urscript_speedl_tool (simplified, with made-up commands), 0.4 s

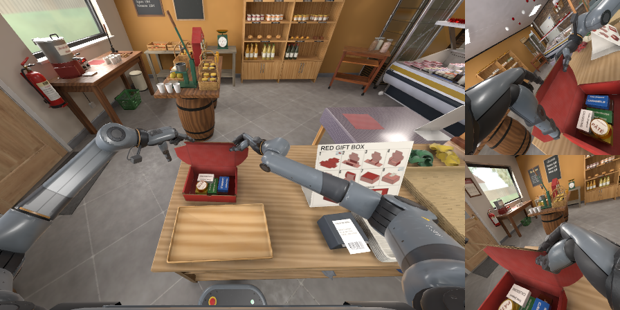R -2 491 523, -82 57 1, -4 -7 100, 0, tips 18 38 123, 24 52 123, 6 51 124, -13 50 120. L -212 430 454, 28 92 26, -69 38 -61, 71, tips 17 13 122, 29 -105 124, 6 -44 75, -13 -40 66. Base. Head 0 46. Camera 1521, 0 72 70, 100 0 0

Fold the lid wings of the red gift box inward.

right: speedl(in_tool([0.000, 0.012, 0.000, 0.04, 0.02, 0.05]), a=5)
right: rq_move(255)
right: set_thumb([0.000, 0.000, 0.000])
right: set_index([0.000, 0.000, 0.000])
right: set_middle([0.000, 0.000, 0.000])
right: set_ring([0.000, 0.000, 0.000])
left: speedl(in_tool([-0.157, 0.102, 0.033, 0.43, -0.08, -0.16]), a=5)
left: rq_move(68)
left: set_thumb([0.000, 0.000, 0.000])
left: set_index([0.002, -0.002, 0.000])
left: set_middle([0.000, 0.000, 0.000])
left: set_ring([0.000, 0.000, 0.000])
set_base([0.000, 0.000, 0.000])
set_head([0.00, 0.00])
